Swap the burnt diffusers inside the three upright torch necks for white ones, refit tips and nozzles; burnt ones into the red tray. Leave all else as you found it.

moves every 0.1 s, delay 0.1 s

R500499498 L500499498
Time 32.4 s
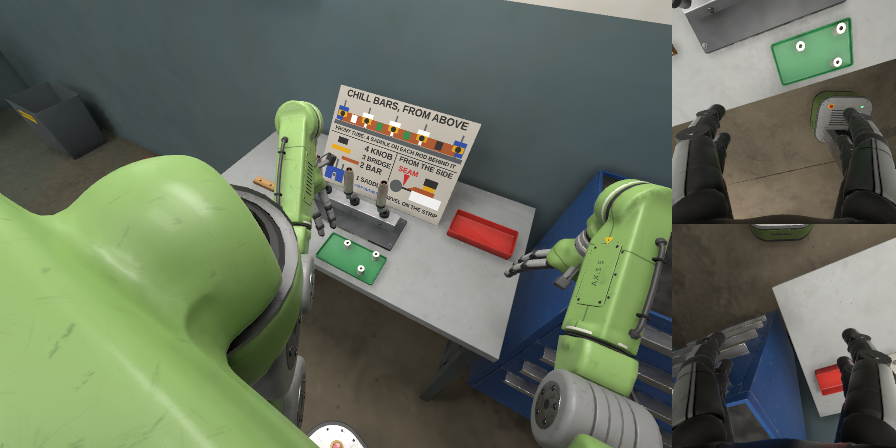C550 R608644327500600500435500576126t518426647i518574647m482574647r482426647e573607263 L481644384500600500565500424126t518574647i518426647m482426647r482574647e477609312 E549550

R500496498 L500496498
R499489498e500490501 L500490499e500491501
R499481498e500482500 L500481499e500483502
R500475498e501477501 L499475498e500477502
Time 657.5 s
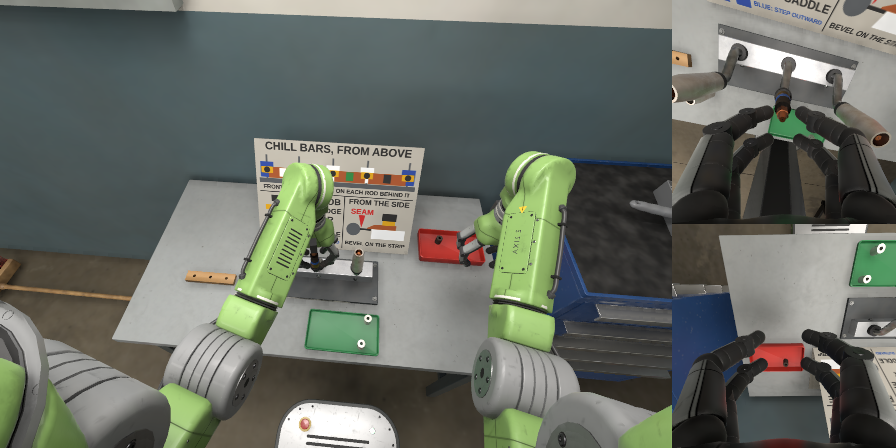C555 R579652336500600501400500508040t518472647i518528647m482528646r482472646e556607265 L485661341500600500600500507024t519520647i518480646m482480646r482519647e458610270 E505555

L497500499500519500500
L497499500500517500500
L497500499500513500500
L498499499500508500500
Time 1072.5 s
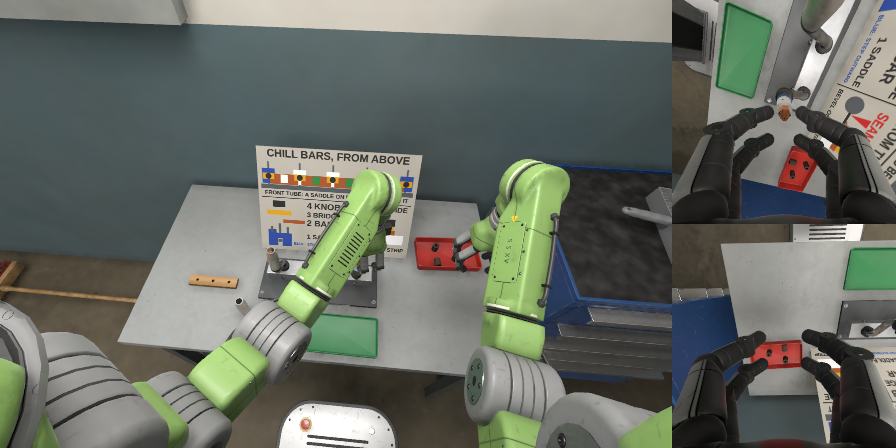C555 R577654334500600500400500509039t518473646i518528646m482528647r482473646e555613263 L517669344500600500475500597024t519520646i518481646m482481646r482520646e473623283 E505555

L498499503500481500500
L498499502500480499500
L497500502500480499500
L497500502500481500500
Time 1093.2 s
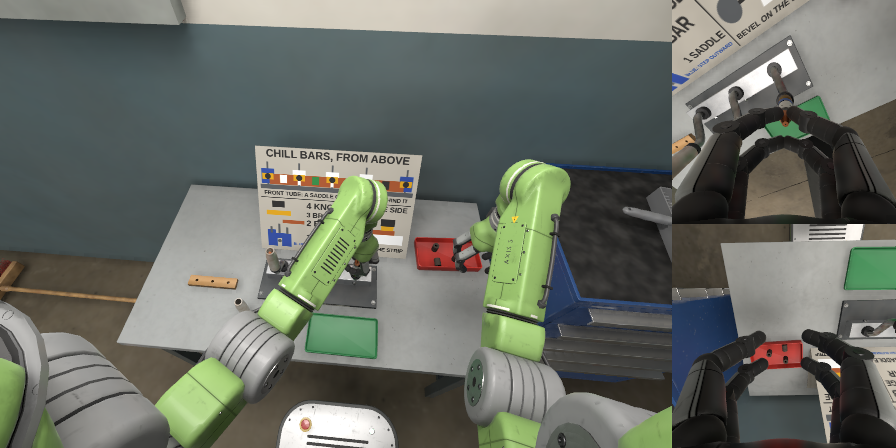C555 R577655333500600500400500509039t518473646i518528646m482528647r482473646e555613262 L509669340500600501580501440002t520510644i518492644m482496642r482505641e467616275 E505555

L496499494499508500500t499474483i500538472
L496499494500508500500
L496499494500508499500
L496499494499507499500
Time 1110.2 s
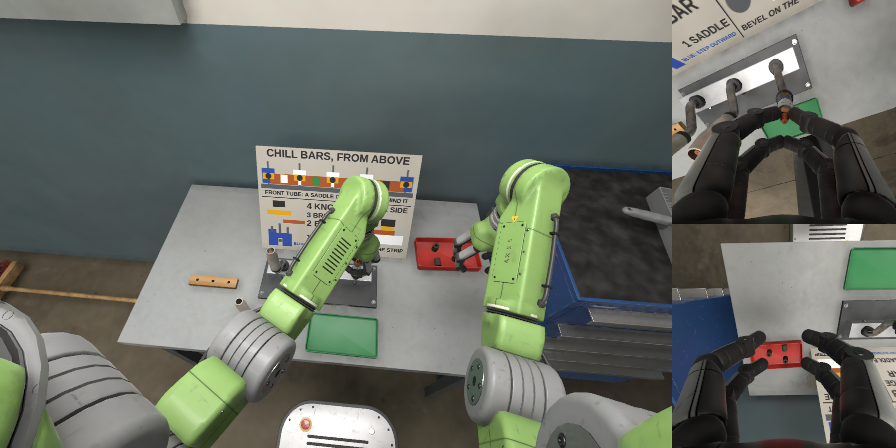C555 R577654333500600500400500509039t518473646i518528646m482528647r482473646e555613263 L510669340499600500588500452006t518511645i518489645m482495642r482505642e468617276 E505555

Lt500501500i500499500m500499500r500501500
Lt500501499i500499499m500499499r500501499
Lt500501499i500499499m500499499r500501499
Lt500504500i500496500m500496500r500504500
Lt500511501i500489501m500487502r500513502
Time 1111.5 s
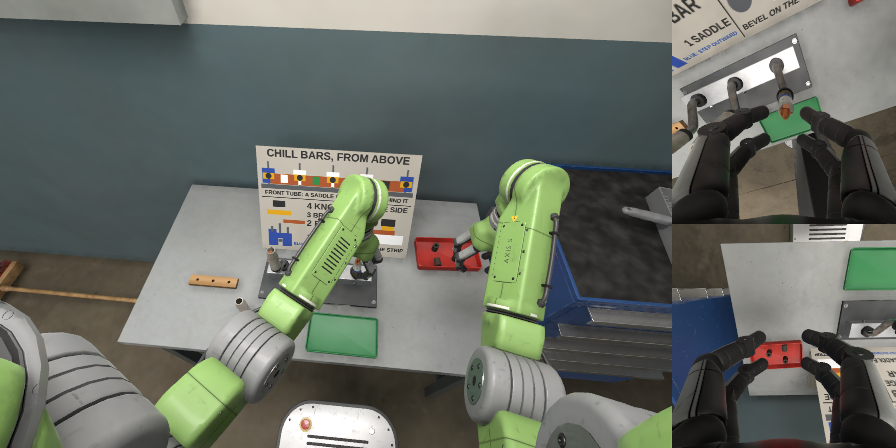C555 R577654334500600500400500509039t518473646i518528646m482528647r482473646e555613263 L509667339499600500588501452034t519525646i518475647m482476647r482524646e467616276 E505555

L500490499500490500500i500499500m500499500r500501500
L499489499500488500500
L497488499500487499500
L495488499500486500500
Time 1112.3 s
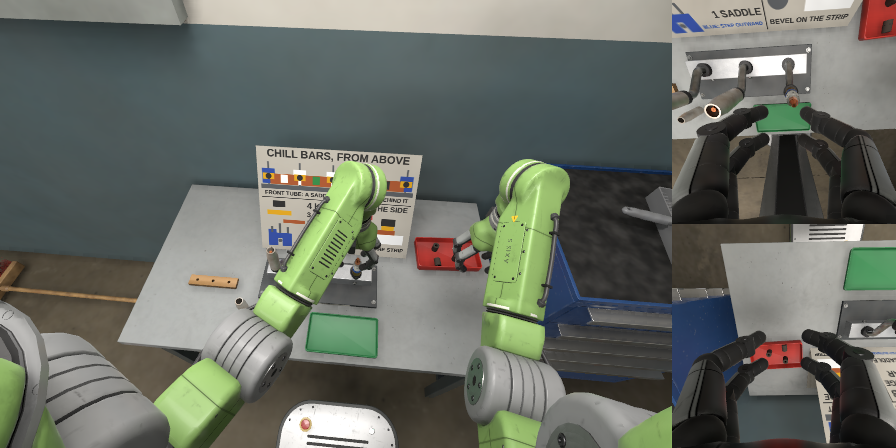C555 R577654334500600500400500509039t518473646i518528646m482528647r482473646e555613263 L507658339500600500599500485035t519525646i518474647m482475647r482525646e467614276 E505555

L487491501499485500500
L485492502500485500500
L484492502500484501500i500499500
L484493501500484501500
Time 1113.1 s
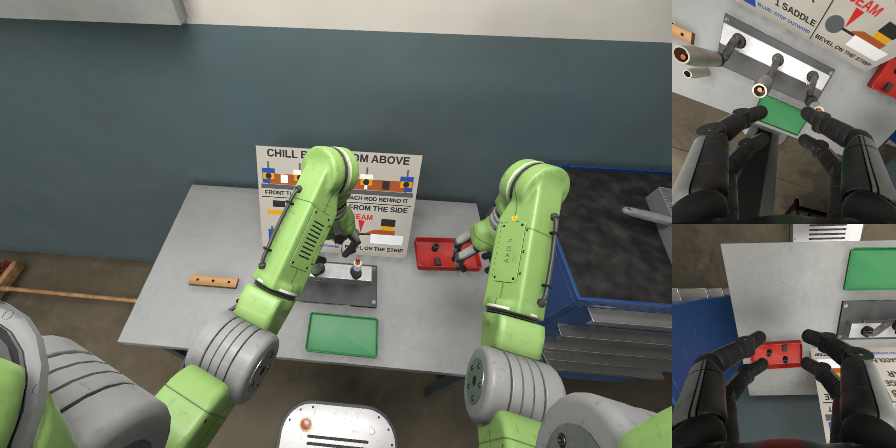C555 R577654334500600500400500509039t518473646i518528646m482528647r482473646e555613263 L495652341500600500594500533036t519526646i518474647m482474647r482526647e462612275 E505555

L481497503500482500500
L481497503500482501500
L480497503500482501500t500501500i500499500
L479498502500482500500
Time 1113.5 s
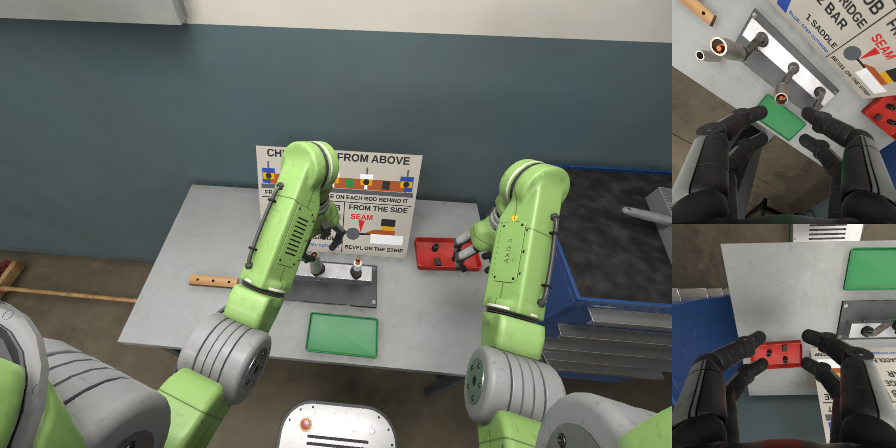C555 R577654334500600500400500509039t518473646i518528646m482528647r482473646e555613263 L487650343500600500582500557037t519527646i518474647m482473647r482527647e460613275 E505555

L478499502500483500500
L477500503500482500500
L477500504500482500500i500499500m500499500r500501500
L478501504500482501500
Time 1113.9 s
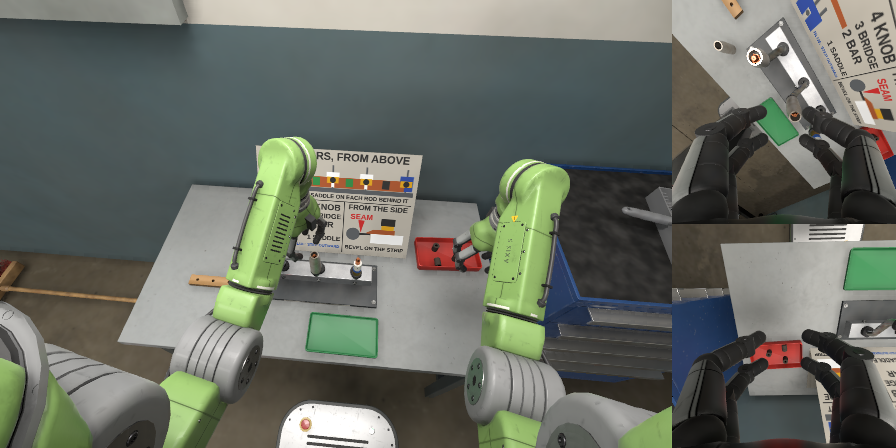C555 R577654334500600500400500509039t518473646i518528646m482528647r482473646e555613263 L478650344500600500564500577039t519528646i518473647m482473647r482527647e457613275 E505555

L478502504500481501500
L477502503500481500500
L476502503500482500500t500501500m500499500r500501500
L476505503500482500500
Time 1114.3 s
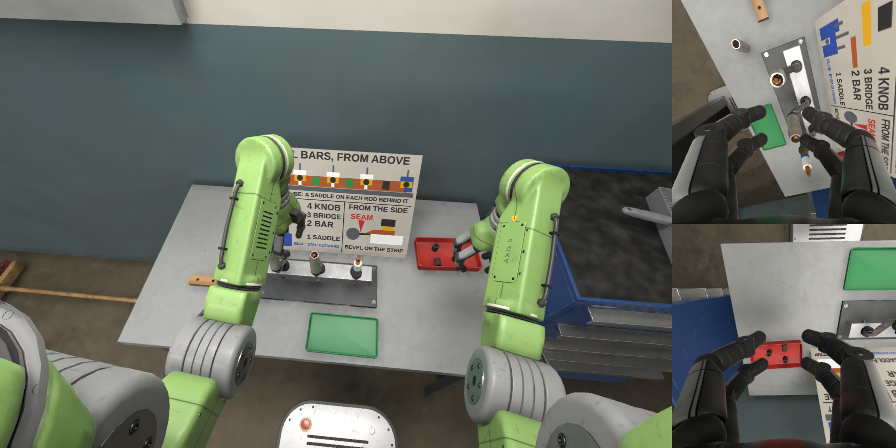C555 R577654334500600500400500509039t518473646i518528646m482528647r482473646e555613263 L468651347500600500539500592040t519528646i518472647m482472647r482528647e455615275 E505555

L477506503500482501500
L477507502500481501500
L477508502500481500500i500499500
L477509501500482500500
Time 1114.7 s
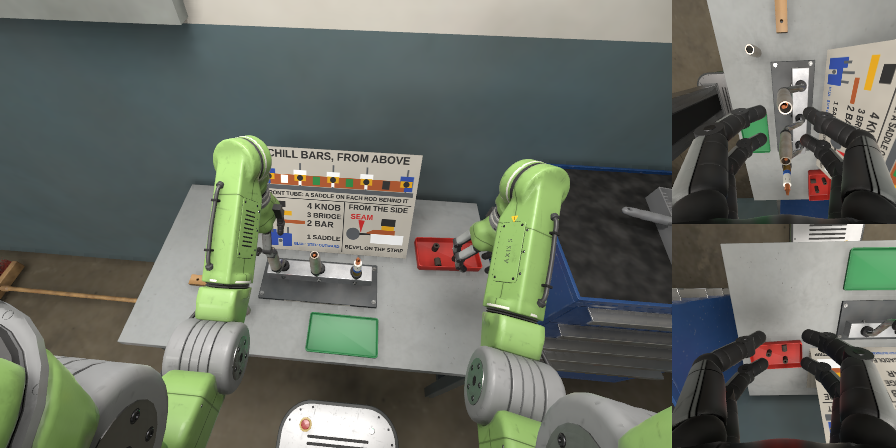C555 R577654334500600500400500509039t518473646i518528646m482528647r482473646e555613263 L458653348500600500512500599041t519528646i518472647m482472647r482528647e452618276 E505555

L478510501500482501500
L479511500500482501500
L479511500501482500500t500501500i500499500m500499500r500501500
L480513498501482500500
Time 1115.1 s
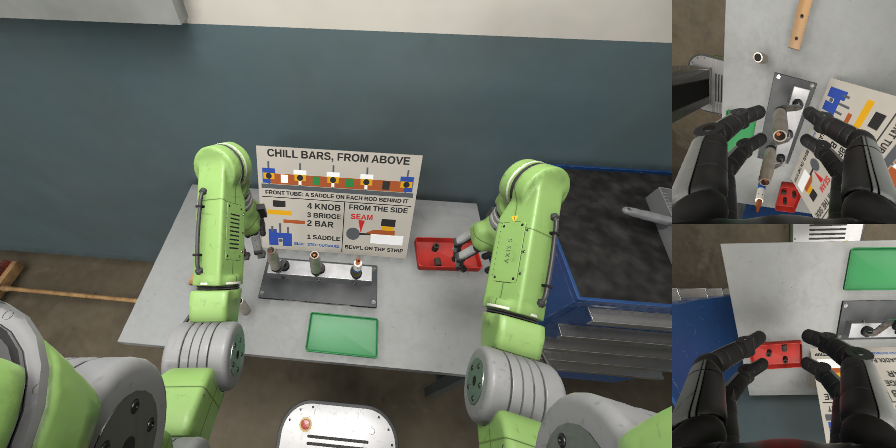C555 R577654334500600500400500509039t518473646i518528646m482528647r482473646e555613263 L448658349500600499484501599041t519528646i518471647m482472647r482528647e449622277 E505555

L481515498500482500500
L482516497500483500500
L484515497500483501500m500499500r500501500
L486516496500483501500
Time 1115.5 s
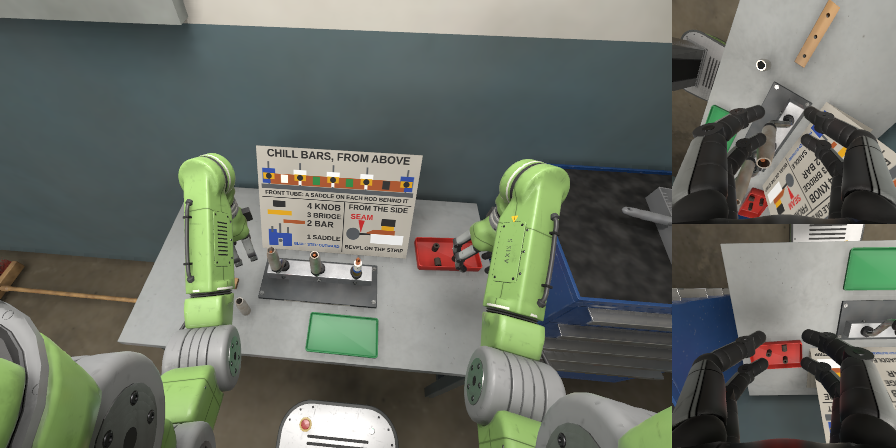C555 R577654334500600500400500509039t518473646i518528646m482528647r482473646e556613263 L440665349501600500458501591043t519529646i518471647m482471647r482529647e447627277 E505555

L487516495500483500500
L489517493500483500500
L491517493501483500500t500501500i500499500
L493517493500483500500
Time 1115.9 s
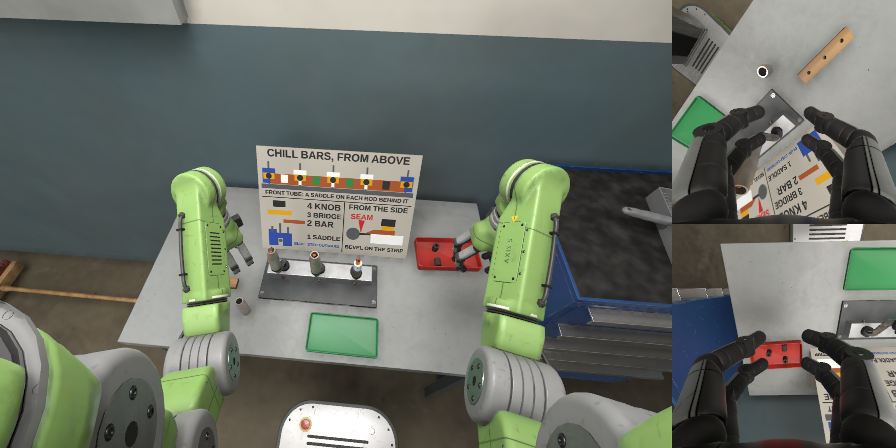C555 R577654334500600500400500509039t518473646i518528646m482528647r482473646e556613263 L434672347501600499436501577043t519529646i518471647m482470647r482530647e446632275 E505555

L494516493500484501500
L495516492500485501500
L496516491500484500500m500499500r500501500
L497515491500485500500
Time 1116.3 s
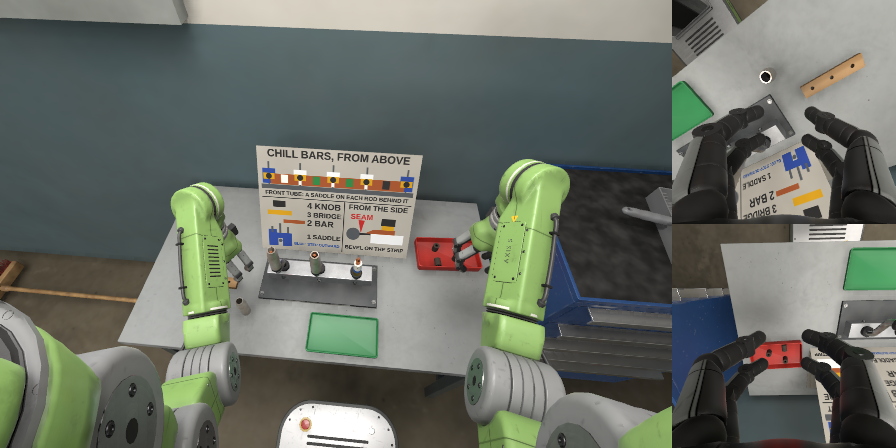C555 R577654334500600500400500509039t518473646i518528646m482528647r482473646e556613263 L432680345500600499419500559045t519530646i518470647m482470647r482530647e446636271 E505555

L498514491500485500500
L499513490501486500500
L499513490501486500500t500501500i500499500
L500512490500486500500
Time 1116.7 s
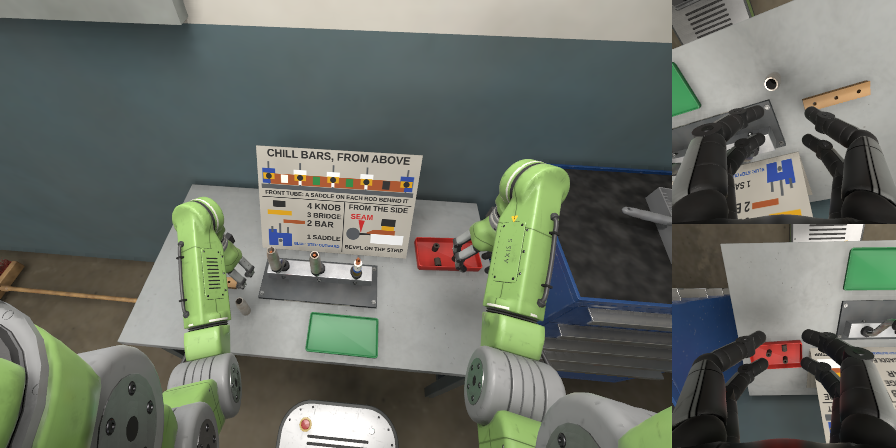C555 R577654334500600500400500509039t518473646i518528646m482528647r482473646e556613263 L431686341500600500408500539045t519530646i518470647m482469647r482531647e446639267 E505555

L501510491500487500500
L502510491500488500500
L502510492500488500500
L501509493500490500500
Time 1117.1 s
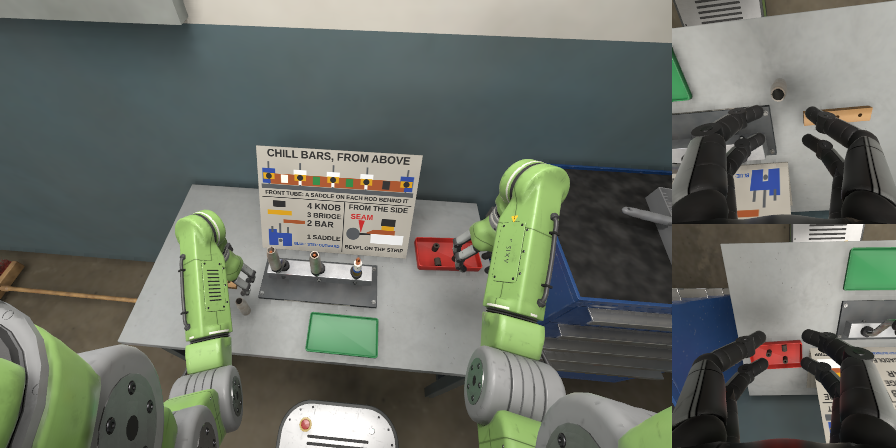C555 R577654334500600500400500509039t518473646i518528646m482528647r482473646e556613264 L431692337501600500402501519046t519531646i518469647m482469647r482531647e447641263 E505555

L501509494500494500500m500499500r500501500
L501508495
L501507496500499500500
L501506497
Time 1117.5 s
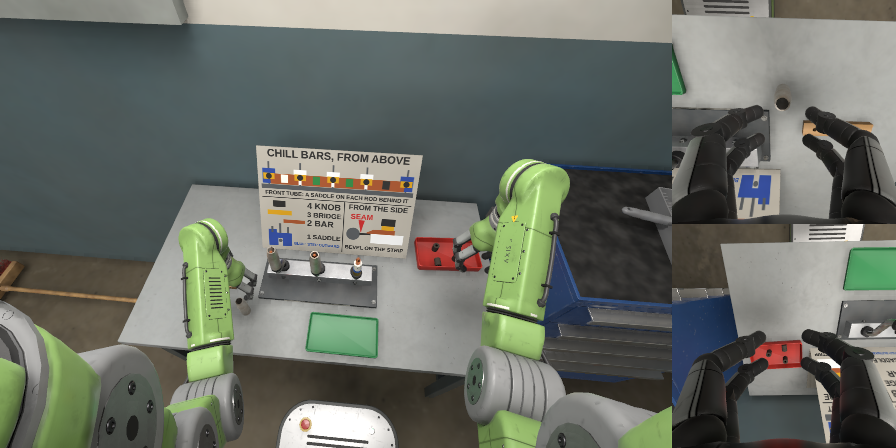C555 R577654334500600500400500509039t518473646i518528646m482528647r482473646e556613264 L431696335500600500400500509046t519531646i518469647m482469647r482531647e448642260 E505555

L501505498
hold
L500501499
hold
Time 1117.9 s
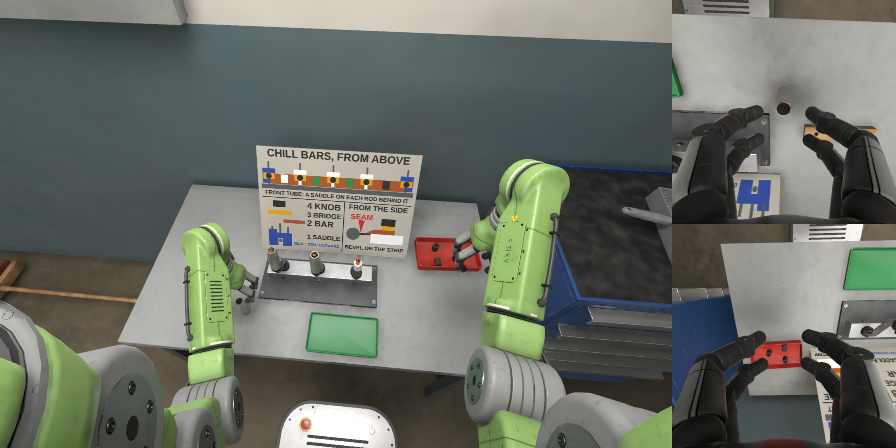C555 R577654334500600500400500509039t518473646i518528646m482528647r482473646e556613264 L432698335500600500400500509046t519531646i518469647m482469647r482531647e448642259 E505555

hold
L500499499
hold
hold
L501499499
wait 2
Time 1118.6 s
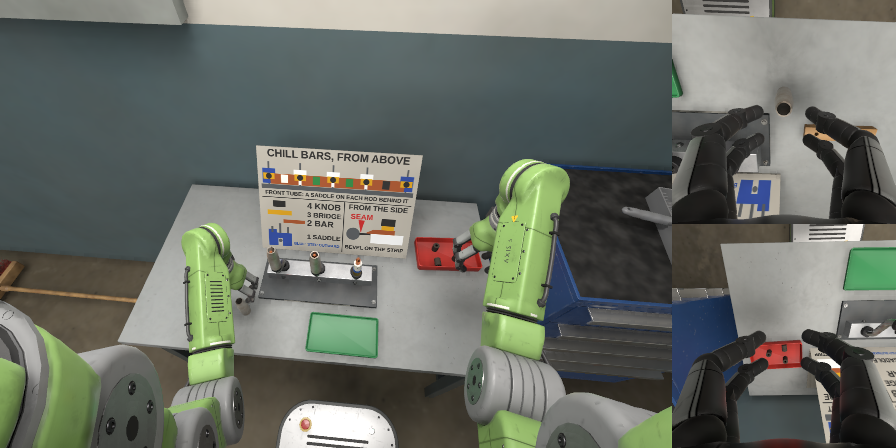C555 R577654334500600500400500509039t518473646i518528646m482528647r482473646e556613264 L432698335500600500400500509046t519531646i518469647m482469647r482531647e448642259 E505555

L500501499
L500504500m500501500r500499500
L500507500
L500509500i500501500
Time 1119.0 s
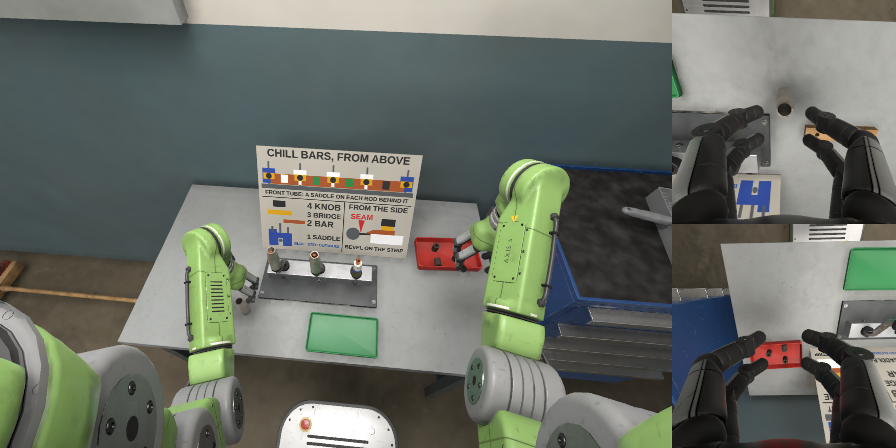C555 R577654334500600500400500509039t518473646i518528646m482528647r482473646e556613264 L432699335500600500400500509046t519531646i518469647m482469647r482531647e448642259 E505555

L500510500t500499500
L500511500t500500501
L501512501t500496500i500507499m500507499r500493499
L501512501501500501500t500499500i500501500m500501500r500498500
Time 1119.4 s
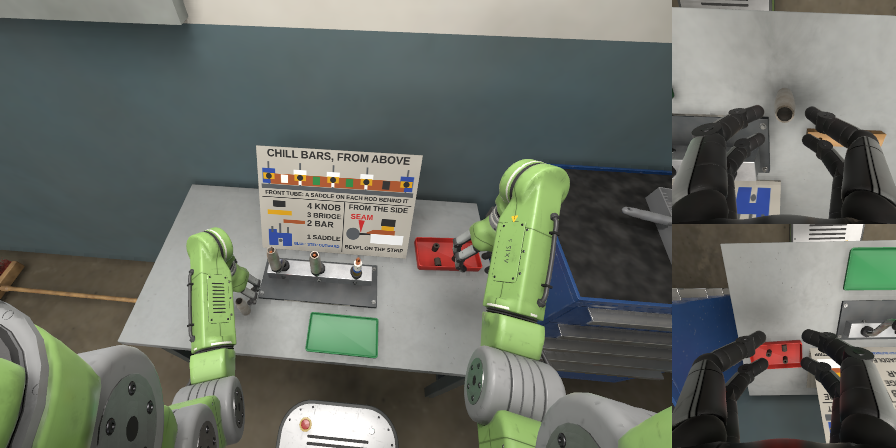C555 R577654334500600500400500509039t518473646i518528646m482528647r482473646e556613264 L432704335501600499400501509045t519531647i518470647m482469647r482531647e448643260 E505555

L501512500
L500511499
L500507500m500499500
L499504499r500501500
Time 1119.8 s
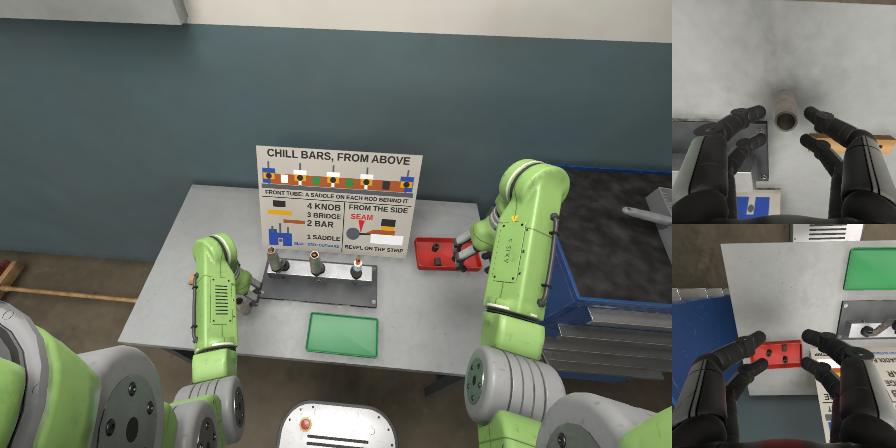C555 R577654334500600500400500509039t518473646i518528646m482528647r482473646e556613263 L432709336500600500400500509042t519529647i518471647m482471647r482528646e448643260 E505555

hold
L500500499
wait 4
Lt500497500i500503500m500503500r500497500
Li500503499
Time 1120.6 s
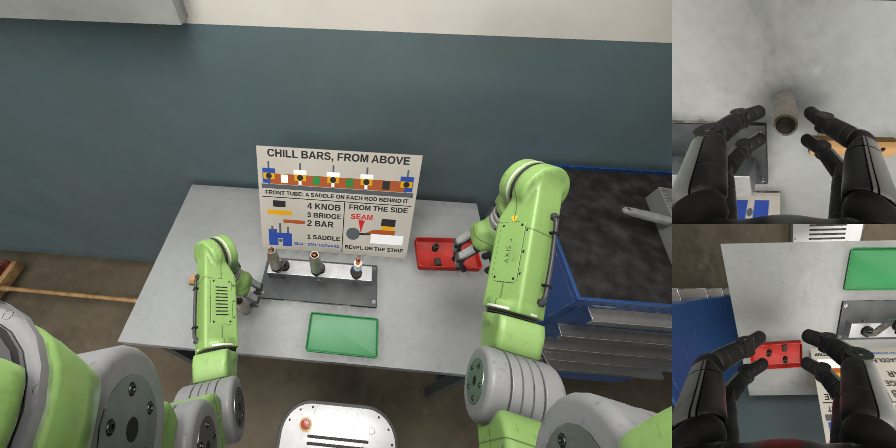C555 R577654334500600500400500509039t518473646i518528646m482528647r482473646e556613263 L432710336500600500400500509043t519530647i518471647m482471647r482529647e448643260 E505555

Lt500492498i500512497m500512497r500488497
Lt500499500i500501500m500501500r500499500
Lt500493498i500509498m500509498r500491498
Lt500501501i500497502m500497502r500503502
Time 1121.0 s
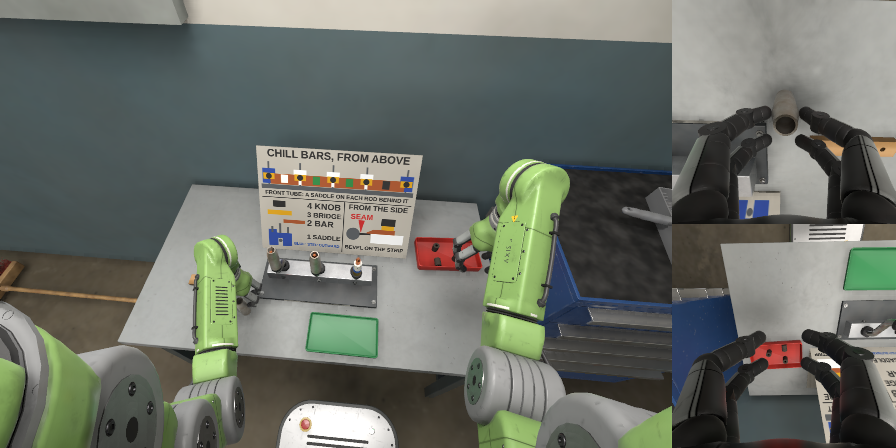C555 R577654334500600500400500509039t518473646i518528646m482528647r482473646e556613264 L432710336500600500400500509031t519524646i518478645m482477646r482522645e448643260 E505555

Lt500499501i500500501m500500501r500500501
Lt500502501i500497501m500502501r500498501
Lm500505500
Lm500505500r500495500
Lm500505500r500495500
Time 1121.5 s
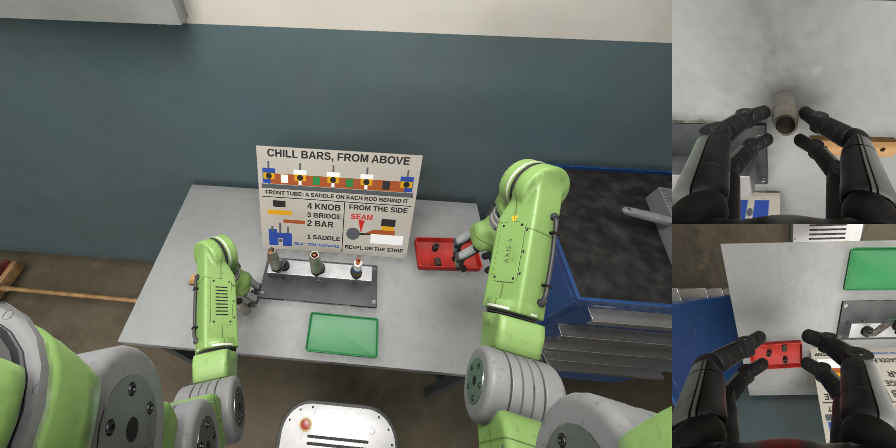C555 R577654334500600500400500509039t518473646i518528646m482528647r482473646e556613264 L432710336500600500400500509032t519524647i518477646m482480646r482520646e448643260 E505555

Lm500505500r500495500
Lm500505500r500495500
Lm500505500r500495500
Lm500505500r500495500
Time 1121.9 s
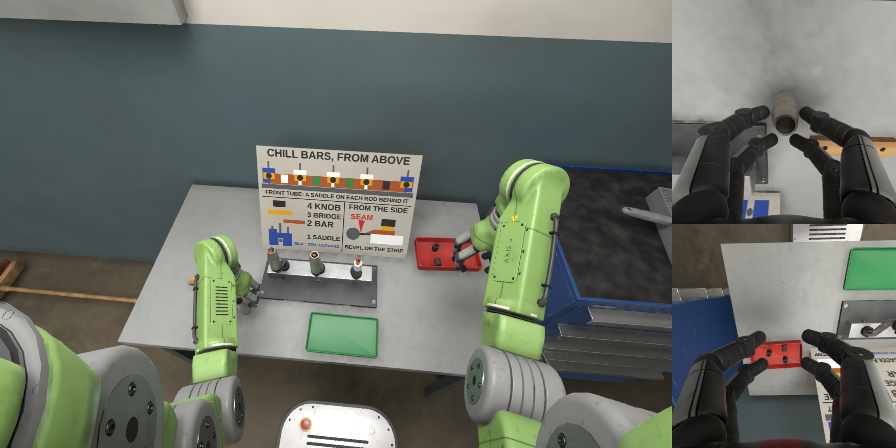C555 R577654334500600500400500509039t518473646i518528646m482528647r482473646e556613264 L432710336500600500400500509033t519524647i518476646m482486647r482514646e448643260 E505555

Lm500505500r500495500
Lm500505500r500495500
Lm500505500r500495500
Lt500496499i500505499m500504498r500496498
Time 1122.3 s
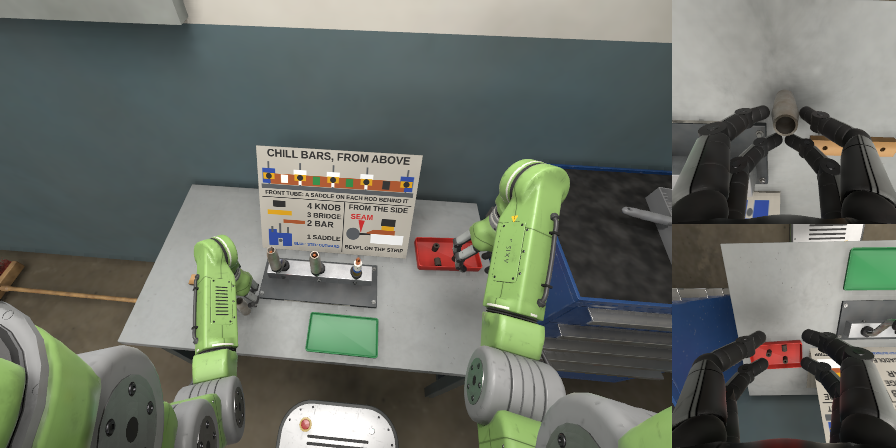C555 R577654334500600500400500509039t518473646i518528646m482528647r482473646e556613264 L432710336500600500400500509033t519524647i518476646m482492647r482508647e448643260 E505555

Lt500489497i500515496m500514493r500487493
Lt500496500i500504500m500503500r500497500
Lt500498500i500502500m500504499r500496499
Lt500491497i500512496m500514493r500486493
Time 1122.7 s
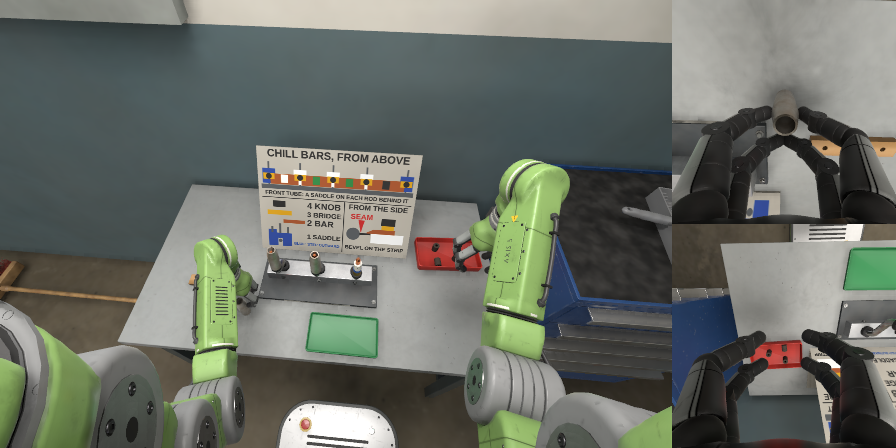C555 R577654334500600500400500509039t518473646i518528646m482528647r482473646e556613263 L432710336500600500400500509026t519521646i518480646m482494646r482506646e448643260 E505555

Lt500484493i500523490m500523486r500477486
Lt500483493i500525489m500525485r500475485
Lt500483493m500525485
L500499499t500486495i500521492m500522488r500479488
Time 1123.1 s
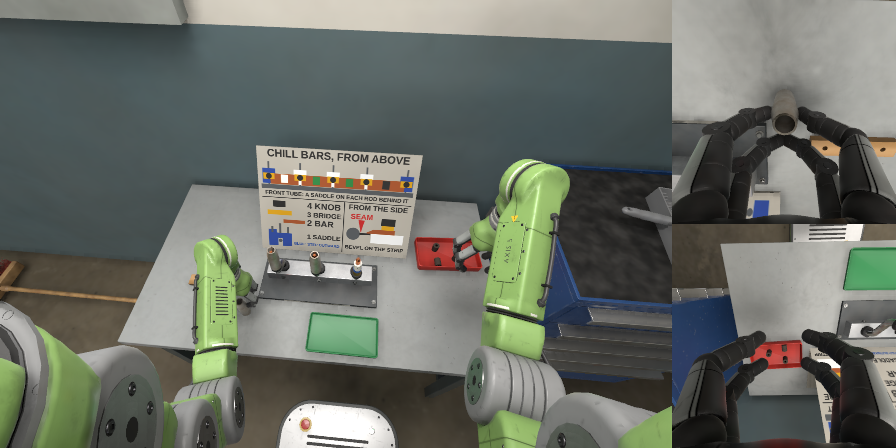C555 R577654334500600500400500509039t518473646i518528646m482528647r482473646e556613263 L432710336500600500400500509023t519520646i518481645m482495646r482505646e448643260 E505555

Lt500492497i500513496m500514493r500486493
Lt500493498i500510497m500512495r500488495
Lt500493498
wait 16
Lt500496499i500505499m500506498r500494498
Lt500499500i500501500m500501500r500499500
Lt500501500i500499500m500499500r500501500
Lt500502500i500499500m500499500r500501500
Lt500502499i500498499m500498499r500502499
Lt500503500i500497500m500497500r500503500
Lt500507500i500492500m500489500r500512500
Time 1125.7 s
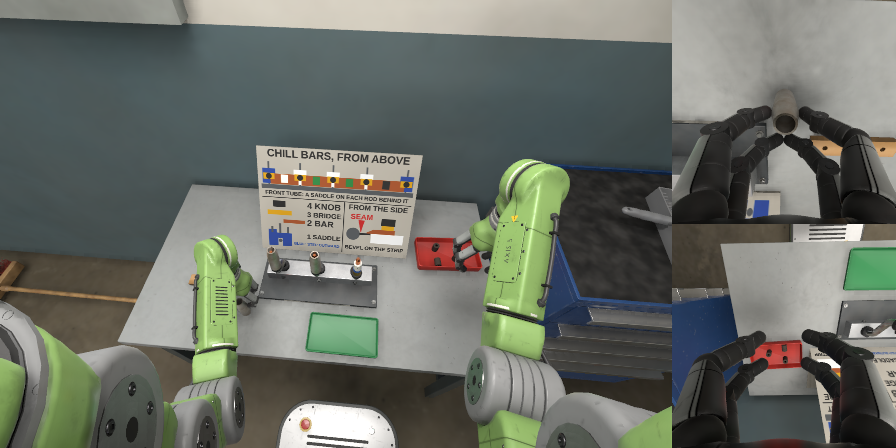C555 R577654334500600500400500509039t518473646i518528646m482528647r482473646e556613264 L432710336500600500400500509030t519523646i518478646m482492647r482508647e448643260 E505555

Lt500505501i500494501m500484500r500516500
Lt500502501i500497501m500486500r500514500
Lt500498500i500501500m500491500
L500499498t500497500i500503500
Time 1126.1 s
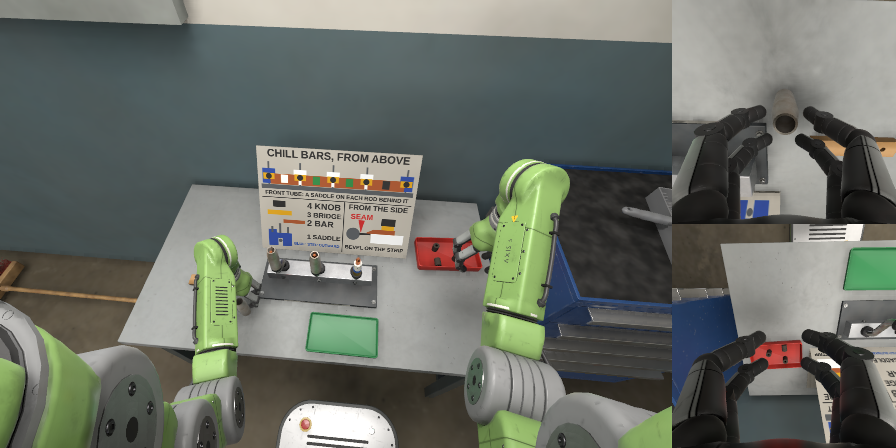C555 R577654334500600500400500509039t518473646i518528646m482528647r482473646e556613264 L432710336500600500400500509040t519528647i518472647m482477647r482523647e448643260 E505555

Li500502500
L499500498
L499500498
hold
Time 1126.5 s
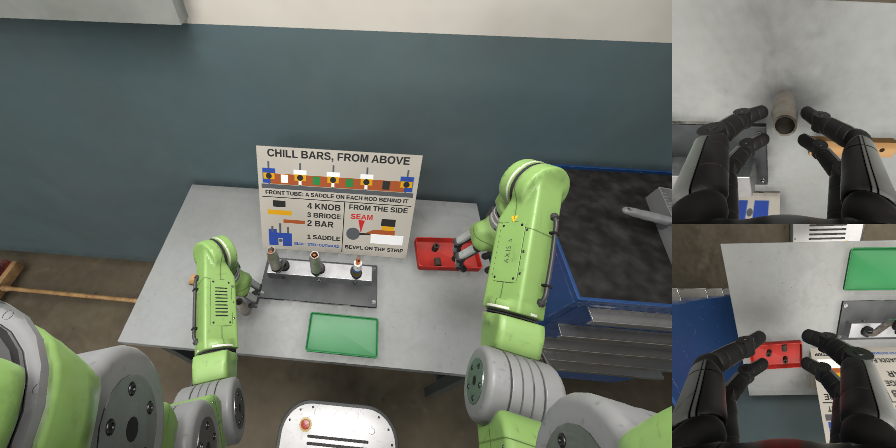C555 R577654334500600500400500509039t518473646i518528646m482528647r482473646e556613264 L432710335500600500400500509036t519526647i518474647m482475647r482525647e448643259 E505555

hold
Lt500497500i500503500m500504500r500497500
Lt500495500i500505500m500506500r500495500
Lt500495500i500505500r500495500
Lt500495500i500505500m500506500r500494500
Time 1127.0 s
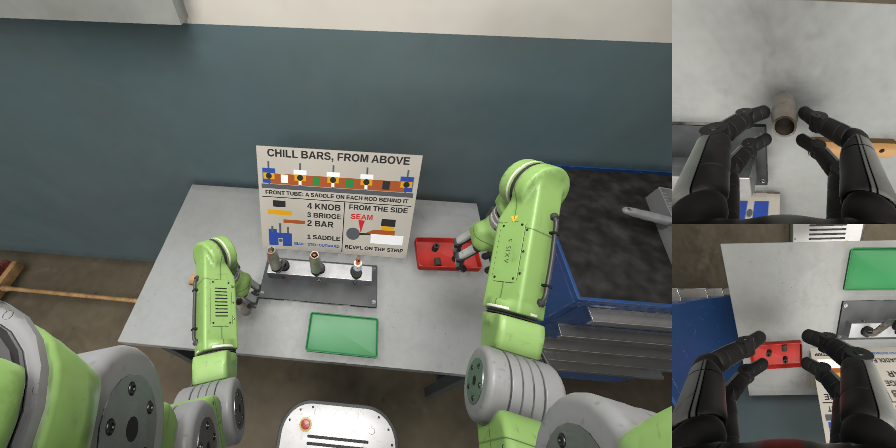C555 R577654334500600500400500509039t518473646i518528646m482528647r482473646e556613264 L432710335500600500400500509029t519522647i518478647m482479647r482522647e448643259 E505555

Lt500499500i500501500m500506500r500494500
Lm500506500r500494500
Lm500506500r500494500
Lm500506500r500494500
